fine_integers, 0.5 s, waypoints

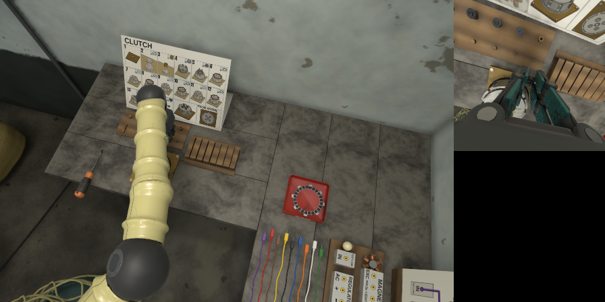R 898 -177 118, 2 -1 -100, 17 -99 1, 15. Base. Camera 543 -581 1071, 37 17 -91, 41 -91 0
89810,-17721,11774,31229,2649,296,1507,0,0,0

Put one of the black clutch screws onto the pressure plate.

77712,-17918,13554,31312,2600,78,0,12,19,-1
